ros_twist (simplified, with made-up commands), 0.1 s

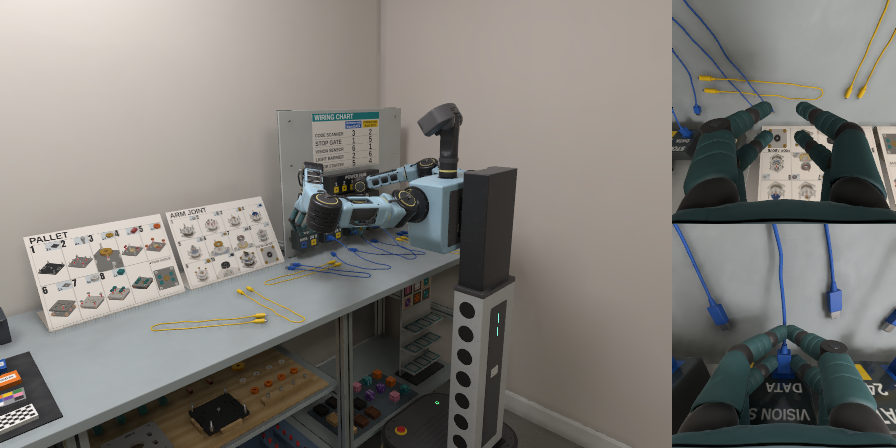R 597 -114 72, 8 0 -100, -4 100 0, 0, tips 19 -2 131, 19 7 133, -19 12 131, -19 -13 130. L 424 341 206, 27 0 -96, 0 100 0, 24, tips 19 20 131, 19 -20 131, -19 -20 131, -19 20 131. Base. Camera -796 1302 626, 71 -65 -25, -68 -73 -2

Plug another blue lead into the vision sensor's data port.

right_twist: {linear: {x: 0.013, y: -0.001, z: 0.006}, angular: {x: -0.01, y: -0.06, z: 0.00}}
right_gripper: {position: 0.000}
right_thumb: {thumb_x: 0.000, thumb_y: -0.157, thumb_z: 0.050}
right_index: {index_x: 0.000, index_y: 0.195, index_z: 0.089}
right_middle: {middle_x: 0.000, middle_y: 0.161, middle_z: 0.075}
right_ring: {ring_x: 0.000, ring_y: -0.156, ring_z: 0.075}
left_twist: {linear: {x: -0.005, y: 0.002, z: 0.002}, angular: {x: 0.00, y: 0.00, z: 0.00}}
left_gripper: {position: 0.024}
left_thumb: {thumb_x: 0.000, thumb_y: 0.000, thumb_z: 0.000}
left_index: {index_x: 0.000, index_y: 0.000, index_z: 0.000}
left_middle: {middle_x: 0.000, middle_y: 0.000, middle_z: 0.000}
left_ring: {ring_x: 0.000, ring_y: 0.000, ring_z: 0.000}
cmd_vel: {linear: {x: 0.000, y: 0.000}, angular: {z: 0.00}}
